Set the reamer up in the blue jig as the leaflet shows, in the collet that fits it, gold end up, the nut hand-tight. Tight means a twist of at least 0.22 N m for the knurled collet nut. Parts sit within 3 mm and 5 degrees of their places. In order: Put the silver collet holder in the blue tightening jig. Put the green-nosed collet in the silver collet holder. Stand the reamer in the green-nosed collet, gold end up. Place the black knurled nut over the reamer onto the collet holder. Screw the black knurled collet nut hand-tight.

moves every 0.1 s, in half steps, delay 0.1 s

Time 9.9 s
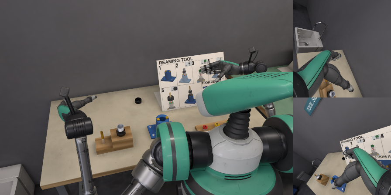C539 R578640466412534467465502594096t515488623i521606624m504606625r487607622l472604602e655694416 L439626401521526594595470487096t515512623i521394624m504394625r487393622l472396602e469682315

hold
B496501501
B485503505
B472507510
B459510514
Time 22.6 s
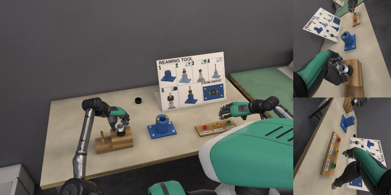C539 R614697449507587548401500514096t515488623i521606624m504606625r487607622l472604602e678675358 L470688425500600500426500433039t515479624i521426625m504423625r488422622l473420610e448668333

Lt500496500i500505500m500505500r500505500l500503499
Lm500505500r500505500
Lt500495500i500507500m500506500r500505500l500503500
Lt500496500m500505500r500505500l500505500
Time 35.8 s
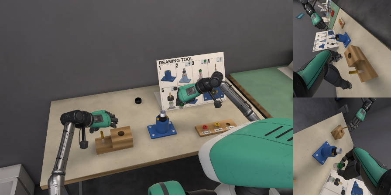C539 R542671449486587547404500473010t515529625i516564626m507546563r490542556l478542551e628671393 L452680416483587545406500465090t515506624i521401626m504401625r487400622l472401605e439659309

R432504487502488501500
R447506488502492501500
R460508489500494500500
R474504492500496500500
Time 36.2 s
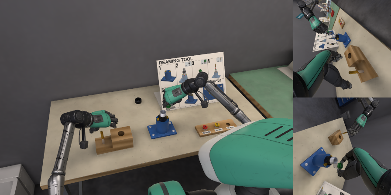C539 R527672446482587547407500464010t515529625i516564626m507546563r490542556l478542551e617669394 L452680416483588545406500465090t515506624i521401626m504401625r487400622l472401605e439659309

R489502496
hold
hold
hold
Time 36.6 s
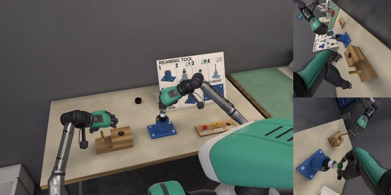C539 R523673445482587546407500463010t515529625i516564626m507546563r490542556l478542551e615668394 L452680416484587546406500465090t515506624i521401626m504401625r487400622l472401605e439659309

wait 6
R501498498
hold
hold
R500498500
R498500499
R494506499497500501500
R491514500493500501500
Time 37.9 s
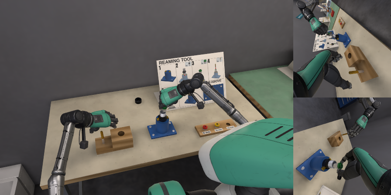C539 R523673445482587546407500463010t515529625i516564626m507546563r490542556l478541551e615669394 L452680416484587546406500465090t515506624i521401626m504401625r487400622l472401605e439659309

R493520501
R496520500
R498518499498500499500e504502500
R501514498t502512496i501488496r500501500
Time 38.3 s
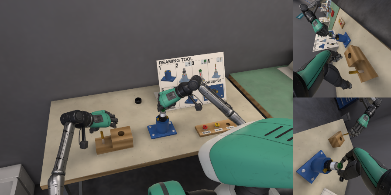C539 R522677445482588543407499463010t515529625i516564626m507546563r490542556l478542551e613670394 L452680416484588546406500465090t515506624i521401626m504401625r487400622l472401605e439659309

R503508499500500500500
hold
hold
hold
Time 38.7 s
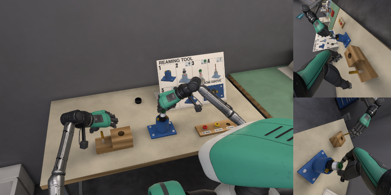C539 R522679445482588543407499463010t515530624i515564625m507546563r490543556l478542551e614670394 L452680416484588546406500465090t515506624i521401626m504401625r487400622l472401605e439659309

Lm500501500
Lt500502500i498498500m500514498r500507500l500501501
Lt500504500i496496499m500541483r500532494l501518505
Lt500506499i495495498m501552461r501553472l506549495
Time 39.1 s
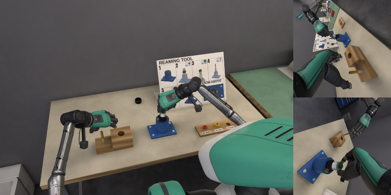C539 R522679445482588543407499463010t515530624i515564625m507546563r490543556l478542551e614670394 L452680416484587546406500465088t515507624i520399625m504409624r487404622l472401605e439659309

Lm502538455r503550449l507558469
Li498497499m502516466r501528455l504539450
Lr500507474l500511459
Lr501500491
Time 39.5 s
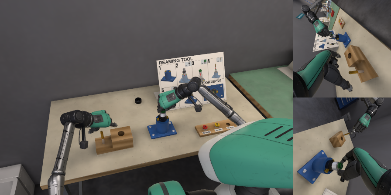C539 R522679445482588543407499463010t515530624i515564625m507546563r490543556l478542551e614670394 L452680416484588546406500465072t515512623i516394624m506456577r490460573l479463570e439659309

Lr500499496l501500497
Rt501506499i501494499 L495510504t500495501i499506502m500500499r501499497l501500498
R500500500t501500500i500499500 L485528510t500490501i499511502r500500498e501504510
Rt500499500i500501500 L482542515t500489501i500511501
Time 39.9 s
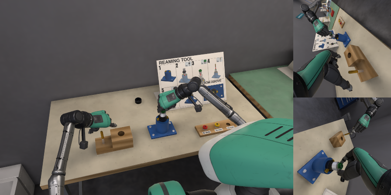C539 R522679445482588543407499463011t515529624i515564626m507546563r490543556l478542551e614670394 L451682417483587546406500466068t515509624i515397625m506456575r490460567l479461561e439660309

Rt500498500i500501500 L485546514t500487500i500512500
R501486498t500498500i500502500 L490544510t500488500i500510500
R503468495t500498500i500503500 L494534506t500488500i500512500
R515454497500504500500t500492500i500509500m500498503r500499502l500499503 L499522502t500487500i500512500
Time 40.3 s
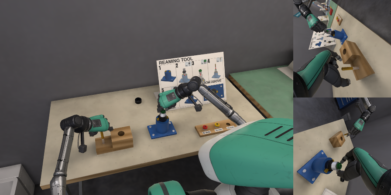C539 R522677445482588543407499463014t516527624i515566626m507546563r490543556l478542551e614670394 L448691420484588545406500466044t515494624i515412626m506456574r490460566l479461560e440662311

R537450507500510500500t499487500i500513500m500499504r500498506 Lt500488500i500511500
R562460524500518500500t499484500i500515500m500500506r500499505l501498506 Lt500490500i500512500
R583486535498524499500m500500506 Lt500491500i500511500
R593504543498526499500t500494500m500500506r500500502l500500503 Lt500492500i500506500
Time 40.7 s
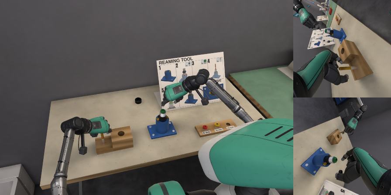C539 R532668448486588544404499472035t515513624i515581626m507545568r490541561l478540555e618666395 L448693420483587546406500466024t515480624i515427626m506456574r490460566l479461560e440663311

R596510545498528499500m500499505r500500502l500500502 Lt500498500i500504500
R596508545498528499500r500500502 Lt500497500
R595508544498528499500r500500502l501499502 Lt501497499i501507499
R591508542498528499500 Lt500498500i500501500
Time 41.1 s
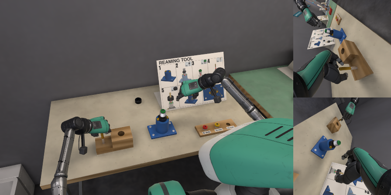C539 R553670458495589545400499492039t515509624i515584626m507544574r490541564l478539558e631669394 L448693420483588545406500466016t515475624i515432626m506456574r490460566l479461560e440663311

R585508541499526497500
R574508535499522497500r500499501
R564506529498518499500
R551504524498514499500r500499501
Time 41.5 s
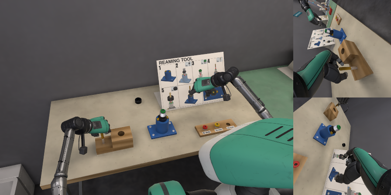C539 R570672466504590544400500510039t515509624i515584626m507544574r490541565l479539559e640669391 L448693420483588545406500466014t515474624i515433626m506456574r490460566l479461560e440663311

R539502520500512500500
R527500513501508498500
hold
hold
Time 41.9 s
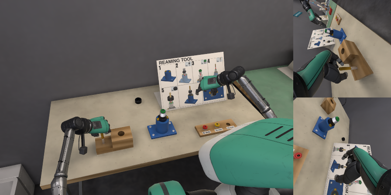C539 R578673470508590543401500517039t515509624i515584626m507544574r490540566l479539559e643669390 L448693420483588545406500466014t515474624i515433626m506456574r490460566l479461560e440663311

R498500499500500500500
hold
hold
Lt500497500i500504500
Lt500495500i500506500
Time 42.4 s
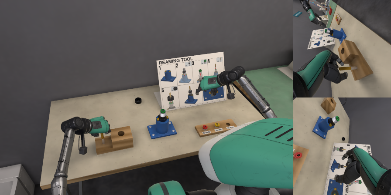C539 R578673470508590543401500517039t515509624i515584626m507544574r490540566l479539559e643669390 L448693420483588545406500466014t515474624i515433626m506456574r490460566l479461560e440663311

Lt500495500i500506500
Lt500495500i501506500
Lt500495500i501506500
Lt500495500i501506500
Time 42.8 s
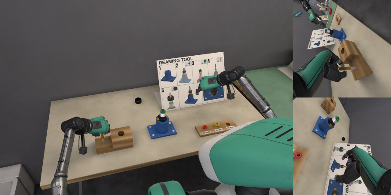C539 R578673470508590543401500517039t515509624i515584626m507544574r490540566l479539559e643669390 L448693420483588545406500466004t515468625i516440626m506456574r490460566l479461560e440663311

Lt500495500i501506500
Lt500497499i500505498
Lt501493497i501509496m500500498r500499498l500500498
Lt501488495i502512494m500500497r500500497l501500497
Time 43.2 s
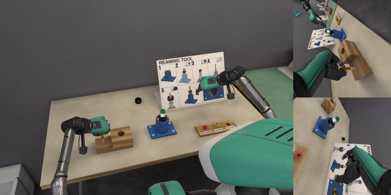C539 R578673470508590543401500517039t515509624i515584626m507544574r490540566l479539559e643669390 L448693420483587545406500466002t515467625i516443626m506456574r490460566l479461560e440663311

Li502511496m500500497
Lt501487496m500500497r500500497l501499497
L500494500t501488497m500500497r500500497
L500476500i502512496m500500497l500500498
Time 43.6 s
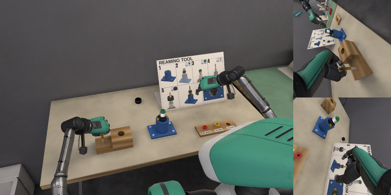C539 R578673470508590543401500517039t515509624i515584626m507544574r490540566l479539559e643669390 L448694420483588545406500466001t515465624i516444626m506456570r490460562l479461556e440663311

L500452500m500500497r500500497l500500498
L500426500
L502408501m500500497r500499497l500499498
L511398504
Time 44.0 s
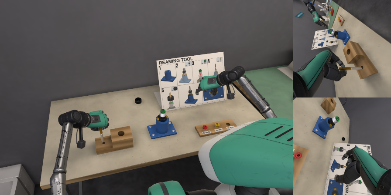C539 R578673470508590543401500517039t515509624i515584626m507544574r490540566l479539559e643669390 L448682420483587546406500465001t515466624i516444626m506456567r490460559l479460554e440662313

L527400509500502500500
L554420519499506502500m500500497r500499498l500499498
L578444528499510502500
L594462532502512501500e517494555
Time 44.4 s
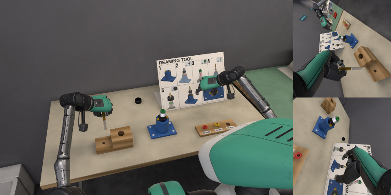C539 R578673470508590543401500517039t515509624i515584626m507544574r490540566l479539559e643669390 L456663423485588546405500468001t515466624i516444626m507456564r490459557l478459552e442660322

L599472533503510499500t502488496m500499499r500498499e520496555
L600474534503510499500e526500560
L600476534500512500500e533498564
L599476535500512500500
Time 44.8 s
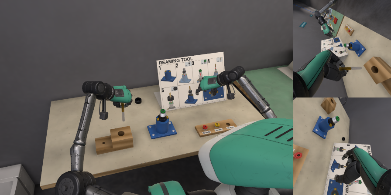C539 R578673470508590543401500517039t515509624i515584626m507544574r490540566l479539559e643669390 L477657430488587548403500476001t515465624i516444626m507455563r490457556l478459551e447660335

L599476535503510499500
L600478534503510499500
L601482532503510499500
L596490529500510500500
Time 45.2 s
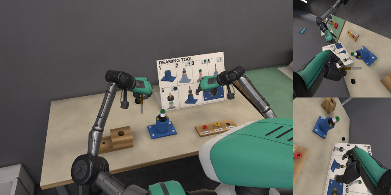C539 R578673470508590543401500517039t515509624i515584626m507544574r490540566l479539559e643669390 L499652438492587549401500484001t515465624i516444626m507455563r490457556l478459551e455658349

L586496526500510500500
L575500522503508499500
L563504515503506499500
L550504510501506498500
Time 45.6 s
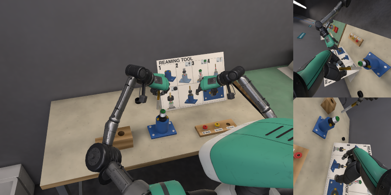C539 R578673470508590543401500517039t515509624i515584626m507544574r490540566l479539559e643669390 L517652444495587549400500490001t515465624i516444626m507455563r490457556l478459551e465656359

L537504507
L520504505
hold
hold
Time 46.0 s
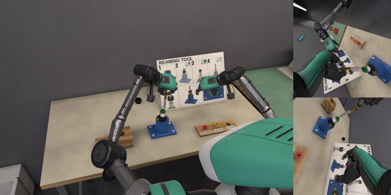C539 R578673470508590543401500517039t515509624i515584626m507544574r490540566l479539559e643669390 L524653445496587549400500493001t515465624i516444626m507455563r490457556l478459551e469657362

hold
hold
hold
hold
hold
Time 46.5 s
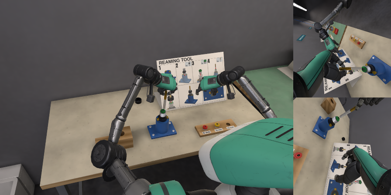C539 R578673470508590543401500517039t515509624i515584626m507544574r490540566l479539559e643669390 L524653445497587550400500493001t515465624i516444626m507455563r490457556l478459551e469657362

hold
L497500501
L495502502
L494506503499500497500
L494506503497500496500
L494508503
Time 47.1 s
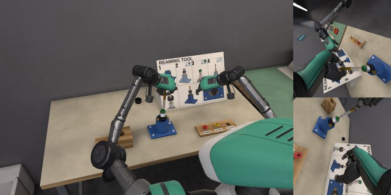C539 R578673470508590543401500517039t515509624i515584626m507544574r490540566l479539559e643669390 L523654446498587549400501493001t515465624i516444626m507455563r490457556l478459551e469657362

L497508501
L498510499e492504493
L501510498e492502493
L501510498
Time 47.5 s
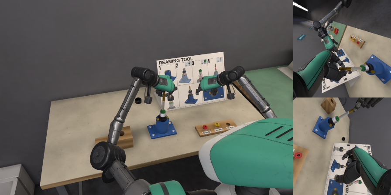C539 R578673470508590543401500517039t515509624i515584626m507544574r490540566l479539559e643669390 L522657446498587549400502492001t515465624i516444626m507455563r490457556l478459551e468658361

L500510500
L498510499
L498510499
L501510498
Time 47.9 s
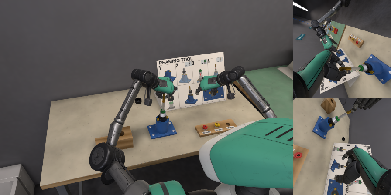C539 R578673470508590543401500517039t515509624i515584626m507544574r490540566l479539559e643669390 L522659446498587549400502493001t515465624i516444626m507455563r490457556l478459551e467659361

L501510498
L501510498
L500510500
L500510500
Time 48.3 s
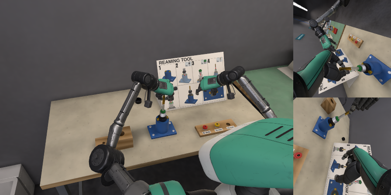C539 R578673470508590543401500517039t515509624i515584626m507544574r490540566l479539559e643669390 L522661446498587549400502493001t515465624i516444626m507455563r490457556l478459551e467660360

L500510500
L501510498
L501510498
L500510500
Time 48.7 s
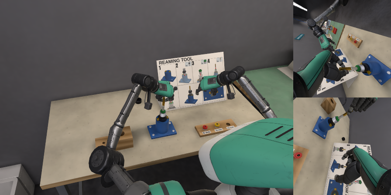C539 R578673470508590543401500517039t515509624i515584626m507544574r490540566l479539559e643669390 L522664446498587549400502493001t515465624i516444626m507455563r490457556l478459551e467662359

L500510500
L498512499
L499512497
L501510498
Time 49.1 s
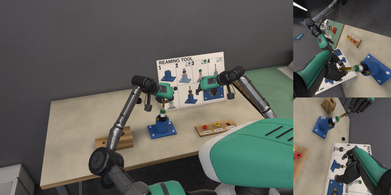C539 R578673470508590543401500517039t515509624i515584626m507544574r490540566l479539559e643669390 L522667446498587549400502493001t515465624i516444626m507455563r490457556l478459551e466663359

L500508500
L500508500
hold
L500498500
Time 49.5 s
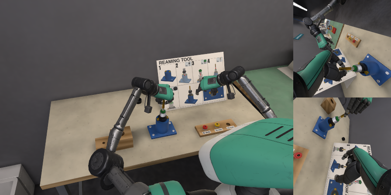C539 R578673470508590543401500517039t515509624i515584626m507544574r490540566l479539559e643669390 L522668446498587549400502493001t515465624i516444626m507455563r490457556l478459551e466664358

hold
hold
hold
hold
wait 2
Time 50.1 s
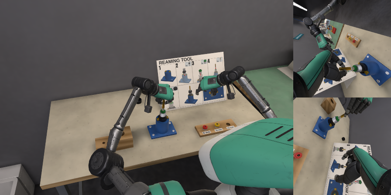C539 R578673470508590543401500517039t515509624i515584626m507544574r490540566l479539559e643669390 L522668446498587549400502493001t515465624i516444626m507455563r490457556l478459551e466664358

Rt500498500i500503500m499500503r500500501
Rt500493500i502509500m499503518r500498508l501499503
Rt500485500i504513500m498522541r499505533l501499521
Rt500482499i506518498m498544545r496536553l498518544
Rt500485498m499554532r497563546l493553543 Lt503489497
Ri502508499m500543512r499561522l491560524
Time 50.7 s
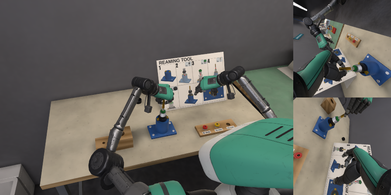C539 R578673470508590543401500517069t515496625i519597626m504562613r489544599l480537582e643669390 L522668446498587549400502493001t515465624i516444626m507455563r490457556l478459551e466664358

Rr501531503l495548500
Ri500501500m500510500r501514498l499520494
Rl501508496
Rm500502500l500504498
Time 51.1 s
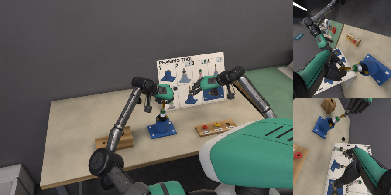C539 R578673470508590543401500517096t515488623i521606624m504604626r488602622l472601604e643669390 L522668446498587549400502493001t516466624i516444626m507455563r490457556l478459551e466664358

hold
hold
R499498497500502500500t500502501i500498501r500499500 Li501511496
R498488483495514504500t500512502i500490502m500494500r500494500l500496502 Lt501495498i501505498
R498480467491526508500t500517501i500485501m500488499r500488500l501491504 L500498500t500501500i501500500
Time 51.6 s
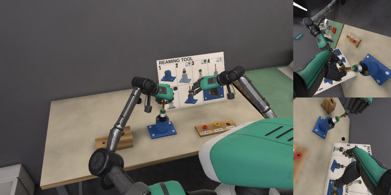C539 R578673469508590543402500518096t515488623i521606624m504606626r488607622l472604602e643669390 L522668446498587549400502493001t516466624i516444626m507455563r490457556l478459551e466664358

R499474458488532509500i500489500r500488500 L501496498i500499500
R499474456488534509500t500508500m500489500r500489500 L501492498t500502500i500498500
R499474458488536509500t500503500m500494500r500495500l500495503 L499480493t500502500i499498500
R499474458485534510500i500496500m500495500r500495500l500494503 L499464486t500503500i499497500
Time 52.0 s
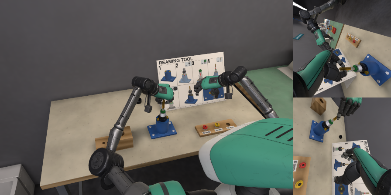C539 R578668461510594534408496538073t515505624i521591626m504594625r488593622l473596606e646669389 L522667446498587549400502493004t516468625i516442626m507455563r490457556l478459551e466664359

R499472458485534510500t500503500i500499500m500501500 L492448473t500508500i499490500m500500502r500501502l501502502
R499472458488534509500t500507500i500497500m500500501 L483440461500498500500t500513500i499486500m500501507r500502506l501502505
R497474457488534509500t500501500i500499500m500499500 L465460444500494500500t500516500i500482500m500501505r500502504l500501504
R498474455488534509500t500504500i500497500m500497500 L446484428502492501500t500517500i500482500m500501507r500503504l500501503
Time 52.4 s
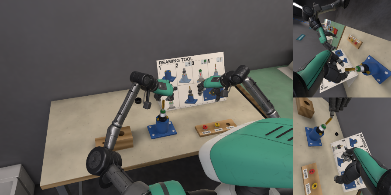C539 R577663452509597522421494561067t515508624i521589625m504591625r488589622l473590609e646669389 L520657441498587549400502492016t516475625i515433626m507455565r490458558l479460553e464660358

R497474457488534509500t500496500i500499500m500497500 L436504422499490502500t500511500m500500505r500501505l500499503
R497474457486534508500 L433510423499490502500m500500505
R499474458485534510500e503474506 L433512423499490502500l500499503
R500474459488534509500e519460504 L433512423499490502500r500500502e445494402
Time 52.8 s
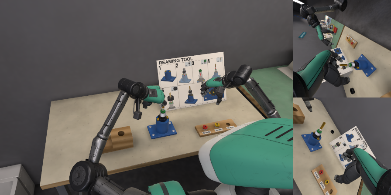C539 R577658442506599510439496579065t515508624i521587625m504588625r488588622l473590609e645668390 L508656425494587549401501485040t515491625i515416626m507456572r491460564l478460557e452663344

R503478463489530508500e520460502 L435512424499490502500
R502482469492524507500e515468502 L437510425498490499500m500500501l500501501
R501490482495514504500e509482500 L441510430498492499500l501501501
L446512437497492501500
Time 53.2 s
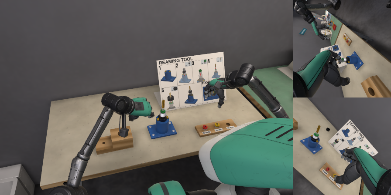C539 R577653434501600502458499591066t515506624i521587625m504587626r488588622l473590609e648660391 L494658409490586549403501477040t516491625i515416626m507456574r490460566l478460559e442660321

R500498500497500501500 L453508448499494502500
L463508456499496502500
L472506464498496499500
R500500500 L481504473498496499500
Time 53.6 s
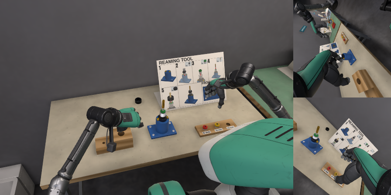C539 R576653433500600500460500592066t515506624i521587625m504587626r488588622l473590609e649659391 L483660398486586549404500473040t516491625i515416626m507456574r491460566l479461560e438645297

L487502486
hold
L497500501
hold
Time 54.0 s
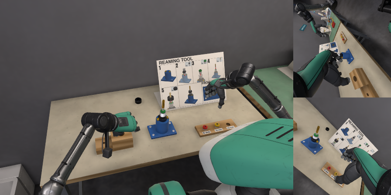C539 R577653433500600500460500592066t515506624i521587625m504587626r488588622l473590609e649659391 L480661394486587548404500471040t516491625i515416626m507456574r491460566l479461560e441634288

hold
B504504505
B511511513
B519519522
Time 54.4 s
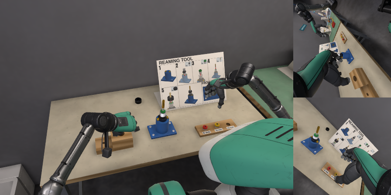C539 R576653433500600500459500591066t515506624i521587625m504587626r488588622l473590609e647659392 L480660393485587548404500471040t516491625i515416626m507456574r491460566l479461560e440634288

B526526530
B531531537
B534535541
B535536542
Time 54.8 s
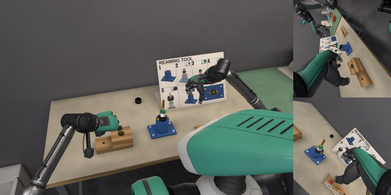C539 R552653442500600500452500588066t515506624i521587625m504587626r488588622l473590609e627659406 L459661394481587546407500463040t516491625i515416626m507456574r491460566l479461560e430634285

B535535542
B533533539
B528529533
B522522526
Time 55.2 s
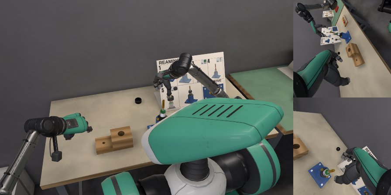C539 R517653450500600500441500581066t515506624i521587625m504587626r488588622l473590609e596659424 L431661391476587544412500452040t516491625i515416626m507456574r491460566l479461560e415634280

B515514518
B507507508
hold
hold
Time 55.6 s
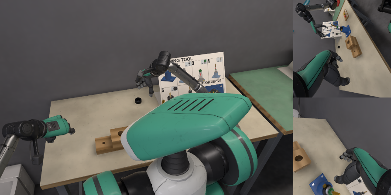C539 R500653452501600500437501578066t515506624i521587625m504587626r488588622l473590609e581659430 L417661389474587542415501447040t516491625i515416626m507456574r491460566l479461560e408634276

hold
hold
hold
hold
